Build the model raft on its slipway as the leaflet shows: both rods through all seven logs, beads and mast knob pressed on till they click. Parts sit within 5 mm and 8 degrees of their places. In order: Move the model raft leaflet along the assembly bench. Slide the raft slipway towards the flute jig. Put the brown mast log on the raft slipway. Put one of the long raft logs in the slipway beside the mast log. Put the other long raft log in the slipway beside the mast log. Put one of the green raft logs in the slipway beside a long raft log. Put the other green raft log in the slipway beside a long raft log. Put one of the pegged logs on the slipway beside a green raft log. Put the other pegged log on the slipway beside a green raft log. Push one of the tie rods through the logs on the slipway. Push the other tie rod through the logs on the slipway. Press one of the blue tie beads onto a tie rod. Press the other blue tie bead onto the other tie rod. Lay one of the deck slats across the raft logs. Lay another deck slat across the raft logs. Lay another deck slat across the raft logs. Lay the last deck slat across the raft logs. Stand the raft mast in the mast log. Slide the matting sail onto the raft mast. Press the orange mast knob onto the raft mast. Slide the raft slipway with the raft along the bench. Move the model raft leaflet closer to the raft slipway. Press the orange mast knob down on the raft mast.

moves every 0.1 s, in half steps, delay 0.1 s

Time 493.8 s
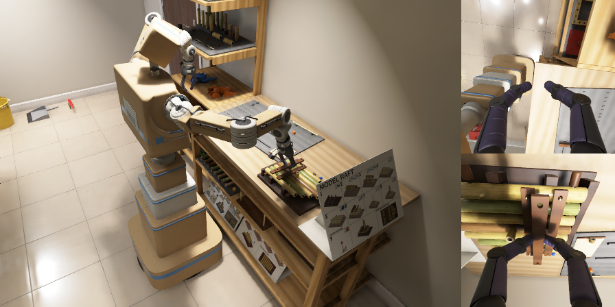C538 R565731527525595517446500584015t500485645i500516646e510656478 L437710681493600504575503566020t500519646i500482646e394623699

hold
hold
R497496504
hold
R497494504
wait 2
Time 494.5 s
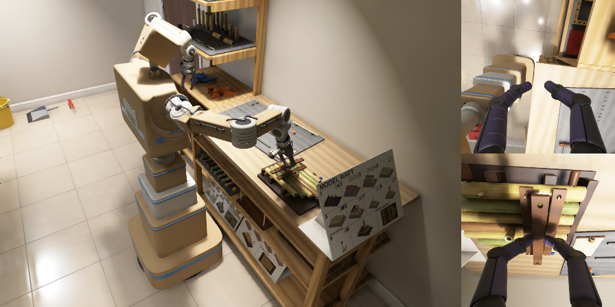C538 R565731527526595517446500584015t500485645i500516646e510656478 L437710681493600504575503566020t500519646i500482646e394623699

hold
R496498501
R496504501502500498500
R496506501503502496500
R494508501
R494508501
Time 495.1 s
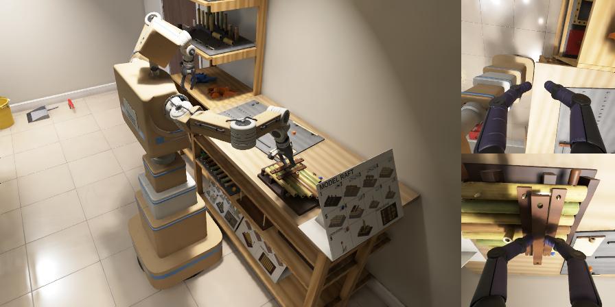C538 R565733528527595518446500584015t500485645i500516646e509657477 L437710681493600504575503566020t500519646i500482646e394623699

R496508501500500498500
R496506499
R496504499
R498502502
R498502502
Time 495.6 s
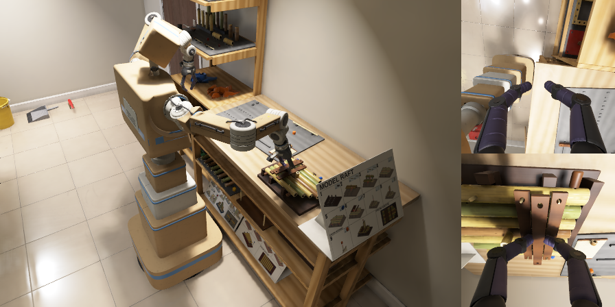C538 R565735528528594518446500584015t500485645i500516646e509658477 L437710681493600504575503566020t500519646i500482646e394623699

hold
Ri500483493
Rt500510496
Ri500484493
hold
